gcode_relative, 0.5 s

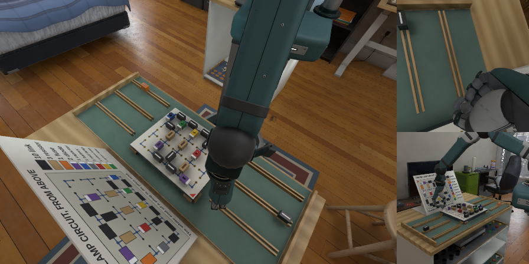R 582 63 107, -56 -21 -80, 75 28 -60, 11, tips 18 49 120, 22 73 99, 5 76 105. Base. Camera 785 68 599, -53 -20 -83, -43 90 5

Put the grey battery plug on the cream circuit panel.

G91 G1 X-15.6 Y-17.3 Z-1.0 A0.0 B0.1 C18.3 S0.0
